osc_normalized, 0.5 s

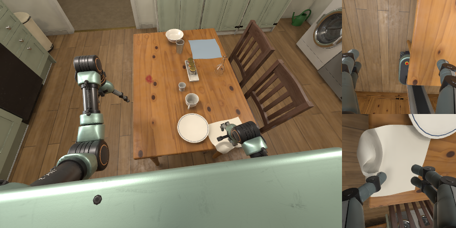R 340 -335 842, 31 -14 -94, 93 27 26, 41, tips 0 -30 146, 12 29 147, -12 28 147. L 544 238 950, 0 0 -100, 0 -100 0, 126, tips 0 75 145, 12 -74 147, -12 -74 147. Camera 117 -8 1555, 47 -6 -88, -12 -99 0

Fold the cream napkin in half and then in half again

[0.071, -0.083, -0.001, -0.050, 0.126, 0.536, -0.04, 0.000, -0.101, -0.005, 0.000, 0.099, -0.005, 0.000, 0.099, -0.005, 0.000, -0.002, 0.001, 0.000, 0.000, 0.000, -1.00, 0.000, 0.000, 0.000, 0.000, 0.000, 0.000, 0.000, 0.000, 0.000]
